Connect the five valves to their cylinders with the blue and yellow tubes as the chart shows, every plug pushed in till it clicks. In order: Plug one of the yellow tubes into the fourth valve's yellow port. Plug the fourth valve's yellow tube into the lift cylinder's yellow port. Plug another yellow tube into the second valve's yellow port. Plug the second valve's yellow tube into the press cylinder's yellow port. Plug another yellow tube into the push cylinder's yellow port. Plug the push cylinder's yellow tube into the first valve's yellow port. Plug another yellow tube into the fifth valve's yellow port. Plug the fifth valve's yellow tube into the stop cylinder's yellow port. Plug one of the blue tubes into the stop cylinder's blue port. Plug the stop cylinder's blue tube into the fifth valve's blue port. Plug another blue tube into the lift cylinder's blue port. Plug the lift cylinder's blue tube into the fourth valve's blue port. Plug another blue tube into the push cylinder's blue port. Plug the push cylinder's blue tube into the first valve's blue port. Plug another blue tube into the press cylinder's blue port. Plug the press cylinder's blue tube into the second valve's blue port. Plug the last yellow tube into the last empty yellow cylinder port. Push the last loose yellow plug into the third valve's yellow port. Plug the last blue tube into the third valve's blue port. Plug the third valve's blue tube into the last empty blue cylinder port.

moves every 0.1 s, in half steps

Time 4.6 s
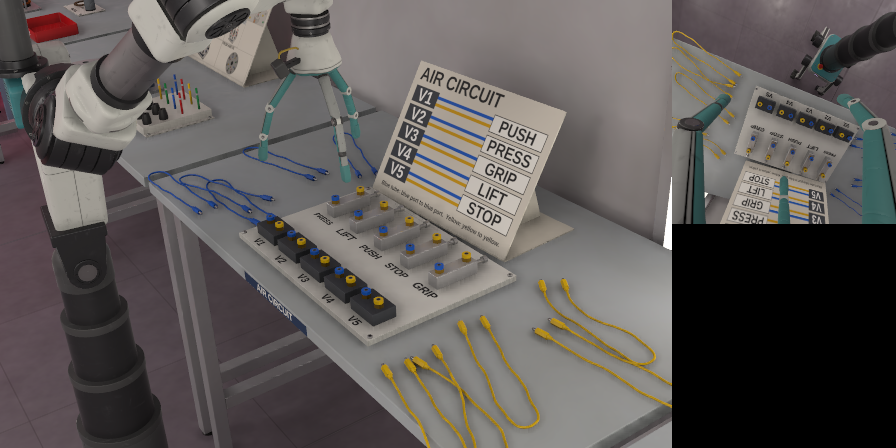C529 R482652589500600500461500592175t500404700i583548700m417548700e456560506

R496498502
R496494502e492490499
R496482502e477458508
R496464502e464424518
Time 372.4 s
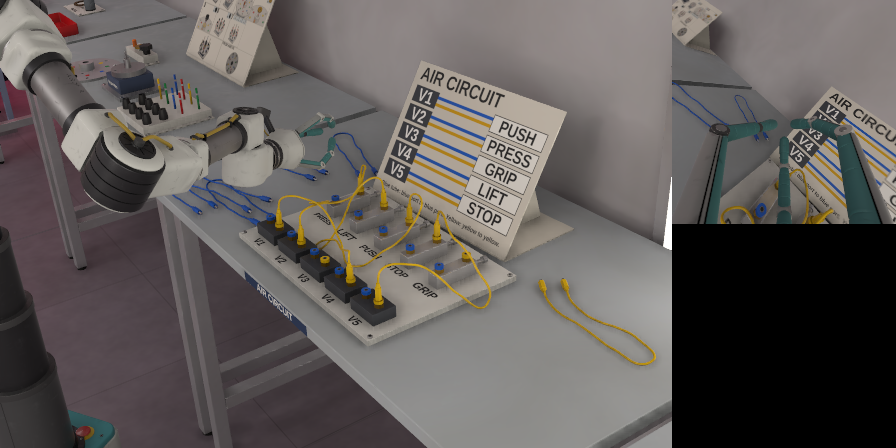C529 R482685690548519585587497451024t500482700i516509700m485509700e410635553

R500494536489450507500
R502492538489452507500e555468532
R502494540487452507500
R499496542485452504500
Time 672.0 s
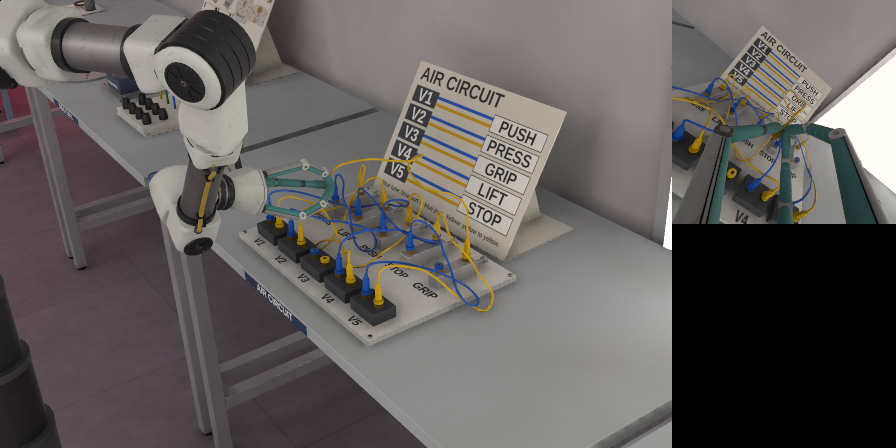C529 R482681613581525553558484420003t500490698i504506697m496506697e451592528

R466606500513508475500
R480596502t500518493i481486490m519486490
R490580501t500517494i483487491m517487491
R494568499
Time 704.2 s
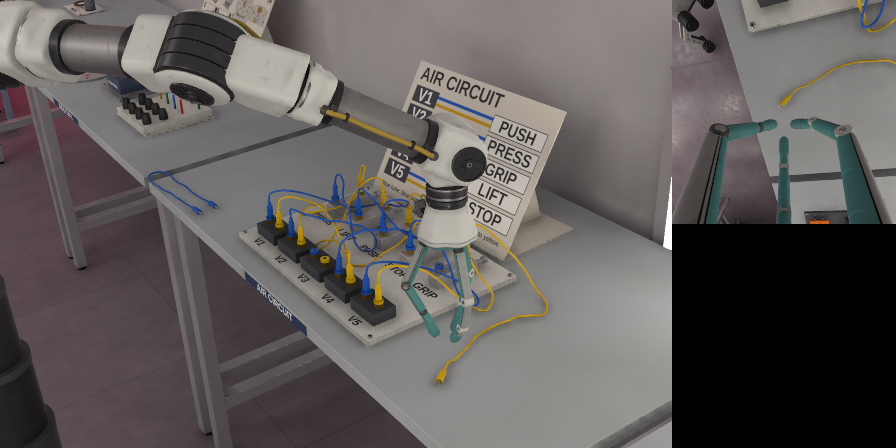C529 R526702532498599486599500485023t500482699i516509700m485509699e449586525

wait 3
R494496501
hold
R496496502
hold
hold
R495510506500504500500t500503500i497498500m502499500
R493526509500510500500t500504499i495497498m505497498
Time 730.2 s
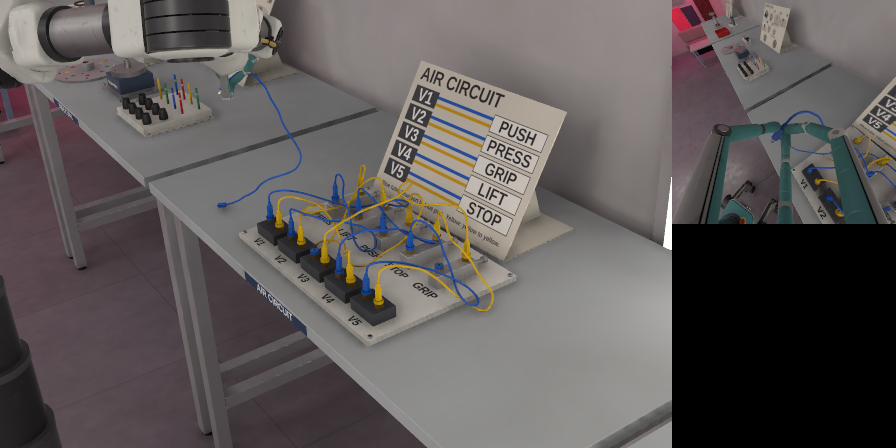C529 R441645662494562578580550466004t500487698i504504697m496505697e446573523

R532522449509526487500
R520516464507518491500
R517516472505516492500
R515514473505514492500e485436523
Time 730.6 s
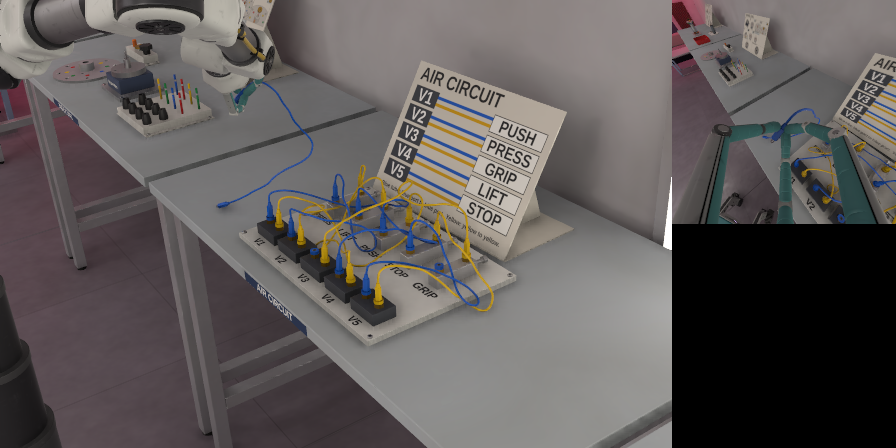C529 R446648655506559581578548459004t500488698i504504697m496505697e440562520

R513516473505516491500e492406551
R518526466508520487500e499400578
R530540451506528481500e509428581
R541550438509534475500e523474567
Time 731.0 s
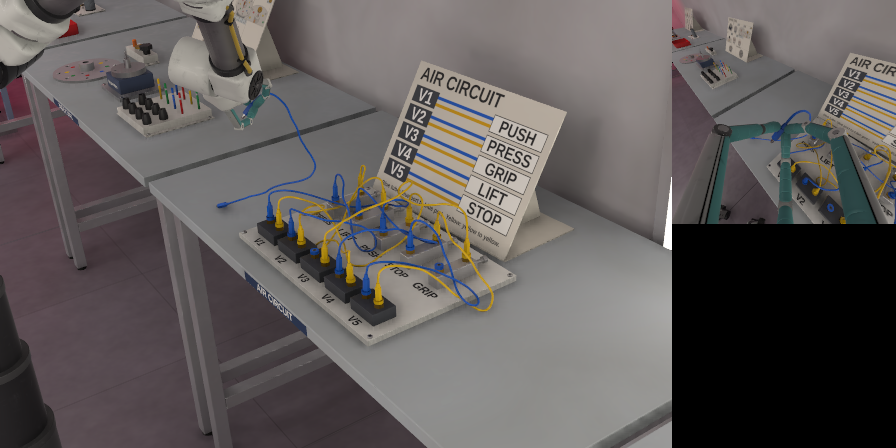C529 R451653649520555581576543452004t500488698i504504697m496505697e439546531

R548554429507538471500
R548560427506540466500t500521492i478485488m522484488
R546564429504540464500t500524491i474484486m526482486
R542566434502540464500t500526489i471482483m529480483
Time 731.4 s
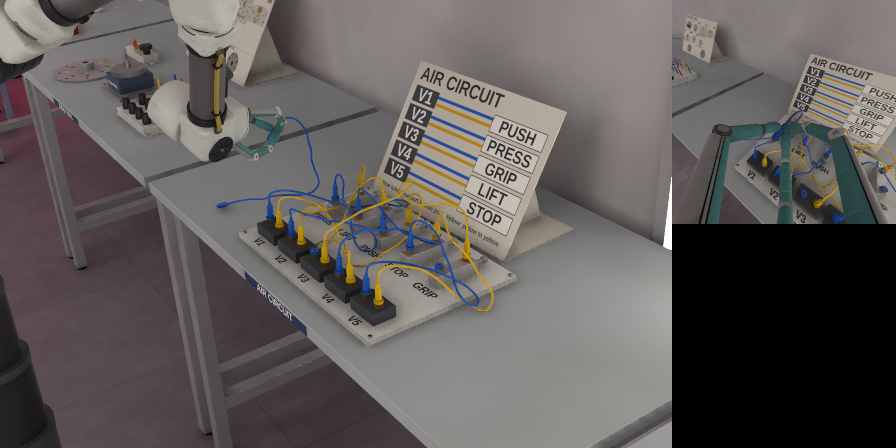C529 R461662638546546576571532438004t500488698i504504697m497505697e446552537

R537568438500538464500
R532568443498536462500t500526489
R528568451496536461500
R523566458494534461500
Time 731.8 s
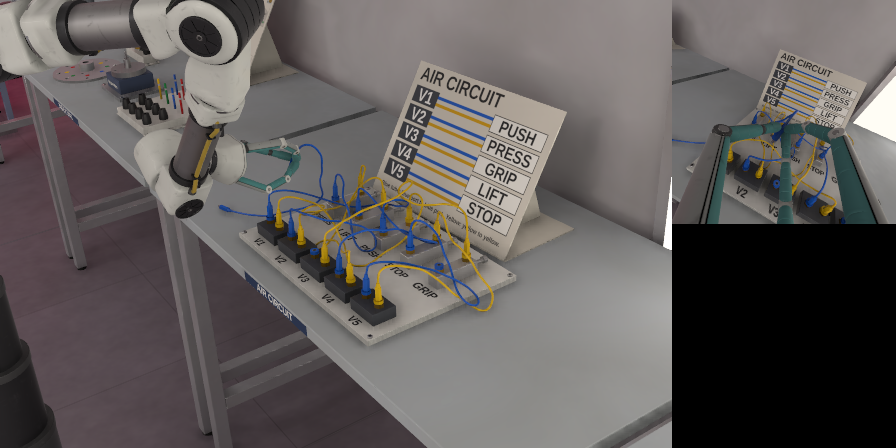C529 R468673628568535564563518424003t500488698i504504697m497506697e453576535

R518564466492534461500t500523491i475484486m525482486
R513564471488532460500t500518494i481487490m519486490
R506564479486530460500
R504564486486528464500
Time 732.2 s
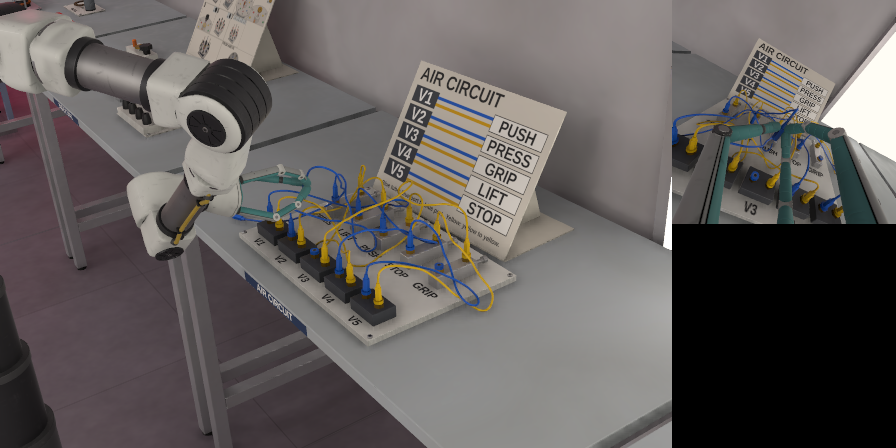C529 R472683622584521550551500414004t500488698i504504697m497506697e452606533

R499562492485524468500
R496568498489518477500
R496576500
R496576500
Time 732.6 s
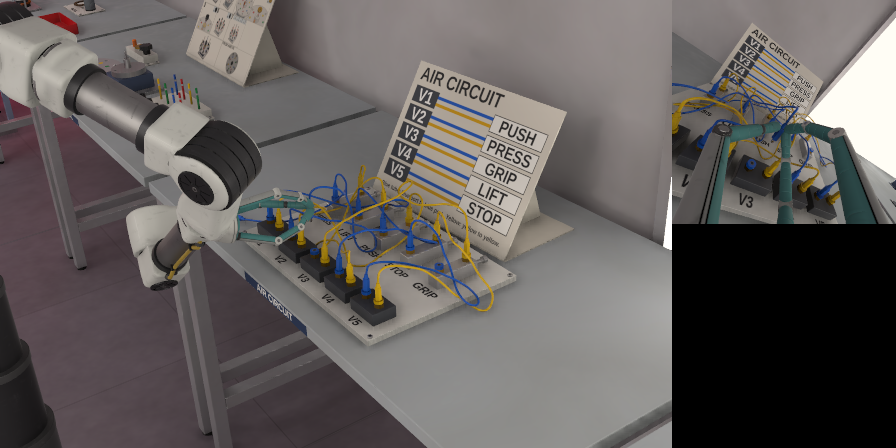C529 R473694621591513540541489410004t500488698i504504697m497506697e447628534

R496570500
R496554500
R498540500
R498522500
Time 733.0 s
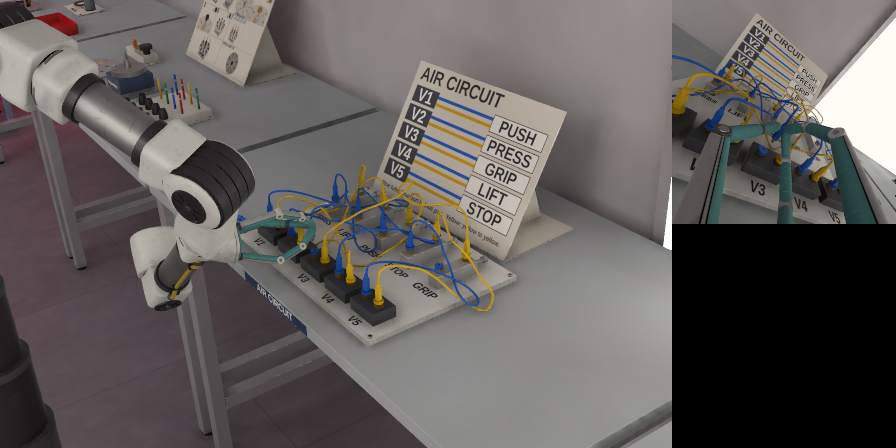C529 R473703621591513540541489410004t500488698i504504697m497506697e443635536

R498510500
hold
hold
hold
R496502500502500500500
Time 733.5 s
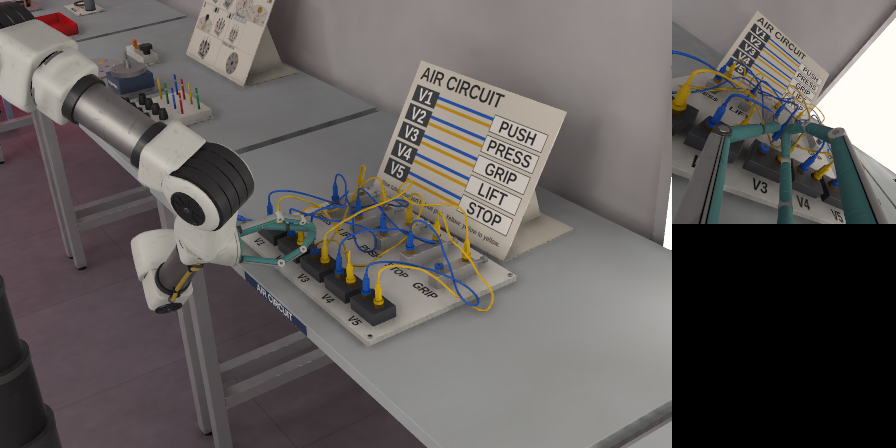C529 R473704621591513540541489410004t500488698i504504697m497506697e443636536

R494506499504500502500
R494510499506500503500
R494512501508500505500
R494512501508500503500
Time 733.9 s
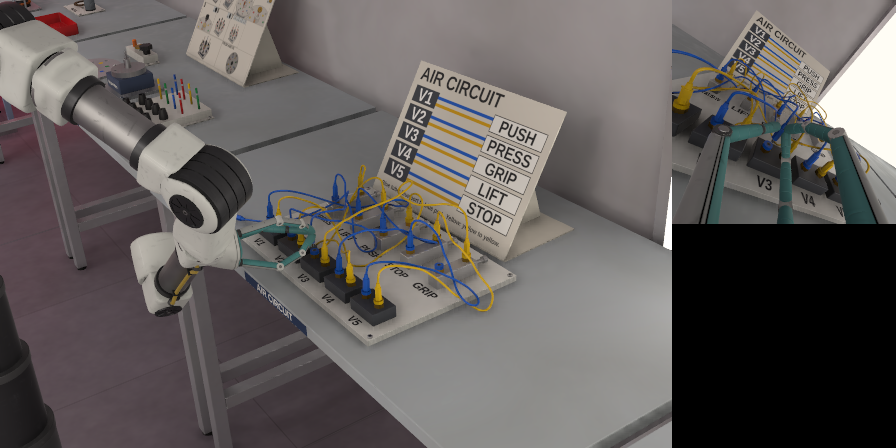C529 R472706621591513540542493409004t500488698i504504697m497506697e442637536

R494510501508500503500
R498508500
R502506500
R506506501
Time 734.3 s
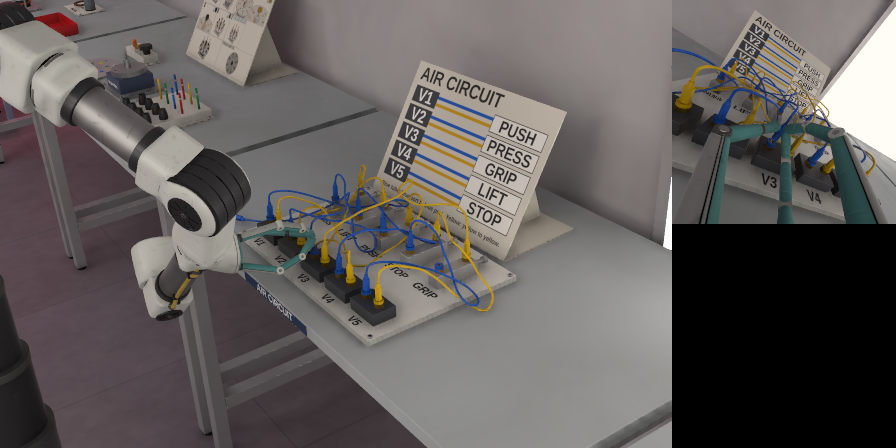C529 R472708621590513541542496409004t500488698i504504697m497506697e442639536

R508506503
R504504502
R500506500
R496508500t500520493i479486489m520485489
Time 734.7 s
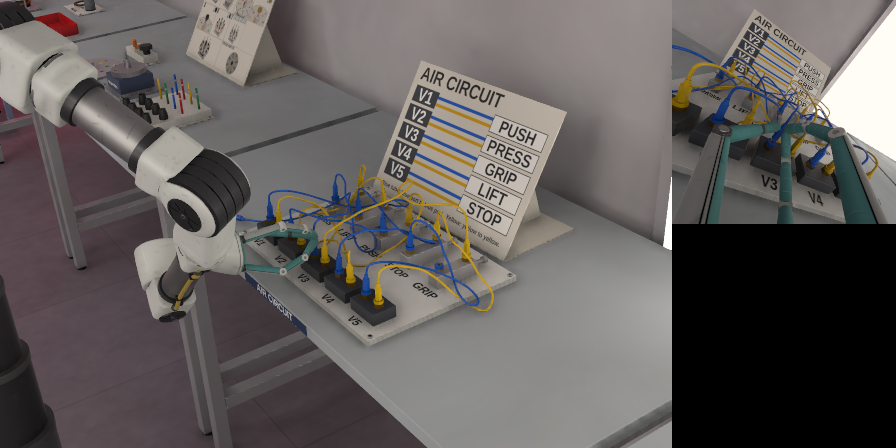C529 R473709621590513541541496409004t500488698i505504697m497506697e441639536

R494510499t500522492i476484487m523483487
R494514499t500525489i472483484m527481484
R496516500t500527489i470482483m528480483
R496516498
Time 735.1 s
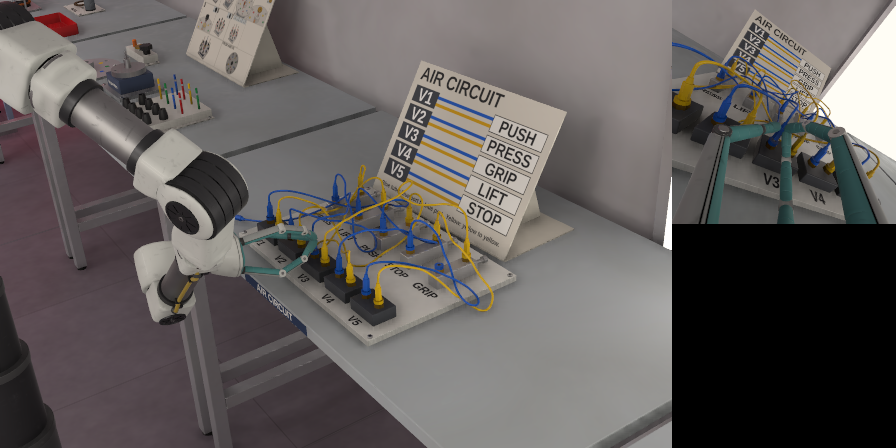C529 R473710622591512541541496409004t500488698i506504698m499505697e441640536

R496516498
R496518496
R494518495
R496518496
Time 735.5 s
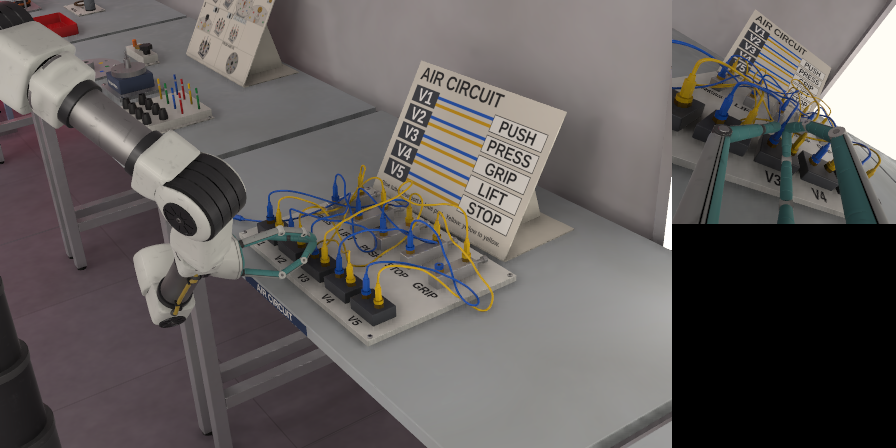C529 R472711621590512541542496409004t500488698i507504698m499505697e440641537

R500516496
R502514498
R502516500
R500516500
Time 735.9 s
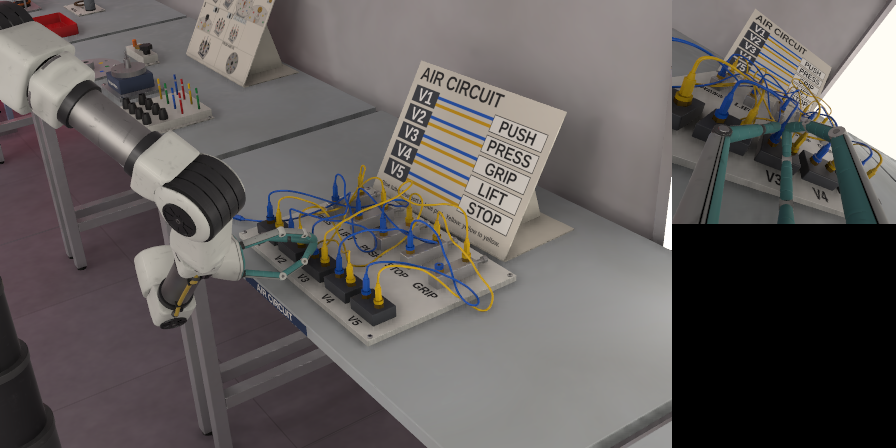C529 R473712621591511541542496409004t500488698i507504698m500505697e440641537

R498516500
R498516498
hold
R498514496
hold
R498506498
R500496500t500521492i472485486m519483488
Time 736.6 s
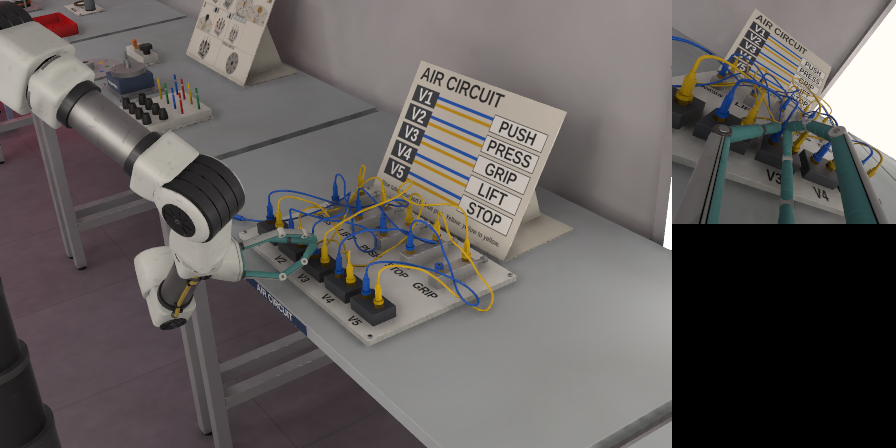C529 R473712621590512541542496409005t500489697i508504698m501506697e440641537

R500492500t500516495i478489490m512487492
R500488500t500510498i485493494m506490496
Rt500505499i493496497m500494499
R498490500t500505499i494497498m500495499
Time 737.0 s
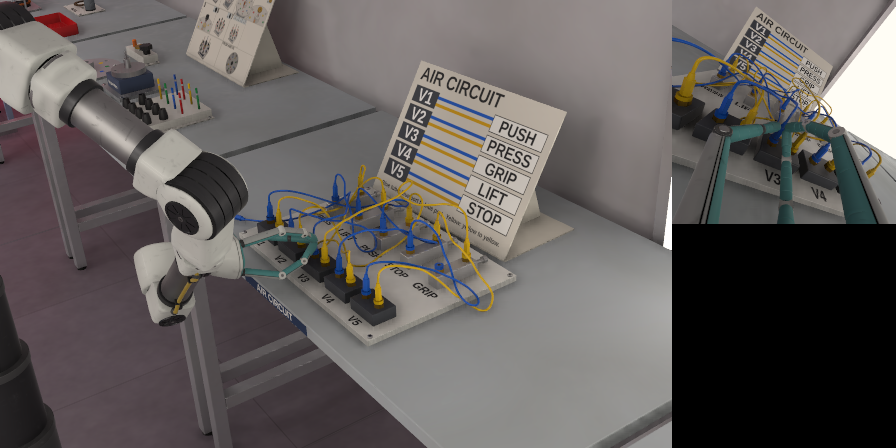C529 R473711621590513541542496409005t500487698i507504698m498505698e441640536

hold
hold
Ri495497498
hold
hold
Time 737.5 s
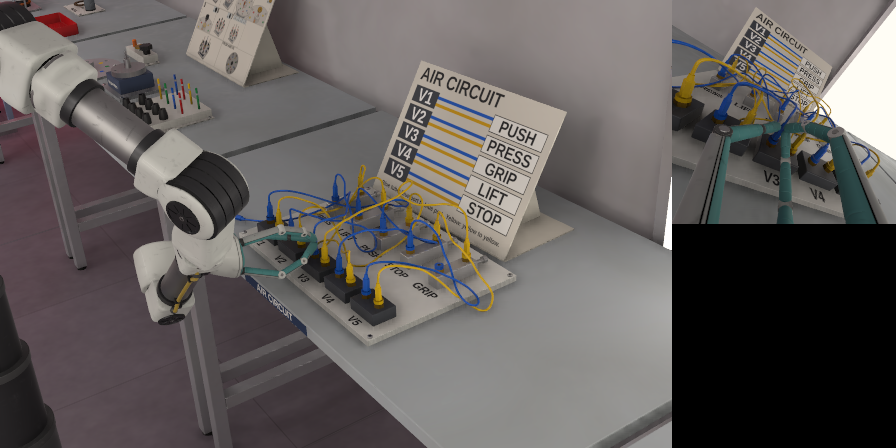C529 R473710621590513541542496409005t500488698i505504698m496506698e441640536

R498494500
R498492500
hold
Rm505495498
Rt500507498i494496497m507494497
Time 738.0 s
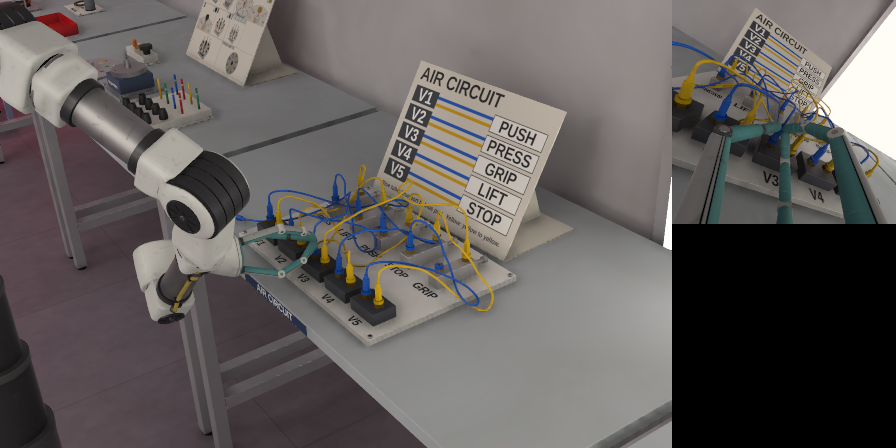C529 R473710621590513541542496409004t500488698i504503698m495505698e441639536

Rt500508498i493495497m509493496
Ri492495496m510492495
Rt500507498i493496497m508494496
Rt500502499i498499499m503498499
Rt500499500i501500500m499500500
Rt500498500i502501500m498501500
Rt500498500i502501500m498501500
Rt500497500i502502500m498501500
Rt500495500i503502500m496502500
